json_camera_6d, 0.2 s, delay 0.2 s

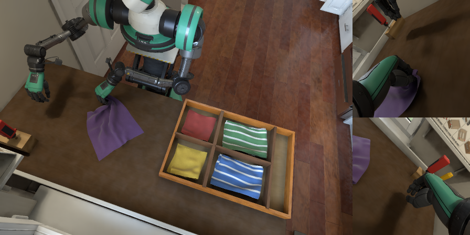R -627 -96 1038, -8 53 84, -12 83 -54, 6, tips 15 37 124, 21 58 125, 4 57 125, -12 58 122, -28 60 109. L -394 -106 1176, -12 50 86, 83 -42 36, 0, tips 18 -42 125, 23 -53 127, 4 -47 125, -12 -48 122, -28 -50 109. Base. Camera 1764, 7 -47 -88
{"right": {"position": [-0.627, -0.096, 1.038], "rotation": [0.989, 0.150, 0.005, -0.124, 0.834, -0.537], "gripper": 0.006, "thumb": [0.015, 0.037, 0.124], "index": [0.021, 0.058, 0.125], "middle": [0.004, 0.057, 0.125], "ring": [-0.012, 0.058, 0.122], "little": [-0.028, 0.060, 0.109]}, "left": {"position": [-0.394, -0.106, 1.176], "rotation": [-0.538, -0.759, 0.367, 0.835, -0.418, 0.359], "gripper": 0.000, "thumb": [0.018, -0.042, 0.125], "index": [0.023, -0.053, 0.127], "middle": [0.004, -0.047, 0.125], "ring": [-0.012, -0.048, 0.122], "little": [-0.028, -0.050, 0.109]}, "base": [0.000, 0.000, 0.000]}

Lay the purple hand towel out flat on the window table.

{"right": {"position": [-0.627, -0.096, 1.038], "rotation": [0.989, 0.150, 0.005, -0.124, 0.834, -0.537], "gripper": 0.006, "thumb": [0.015, 0.036, 0.124], "index": [0.021, 0.058, 0.126], "middle": [0.004, 0.057, 0.126], "ring": [-0.012, 0.058, 0.122], "little": [-0.028, 0.060, 0.109]}, "left": {"position": [-0.394, -0.106, 1.175], "rotation": [-0.538, -0.759, 0.367, 0.835, -0.418, 0.359], "gripper": 0.032, "thumb": [0.015, -0.023, 0.124], "index": [0.021, -0.070, 0.126], "middle": [0.005, -0.070, 0.125], "ring": [-0.013, -0.070, 0.121], "little": [-0.028, -0.070, 0.110]}, "base": [0.000, 0.000, 0.000]}
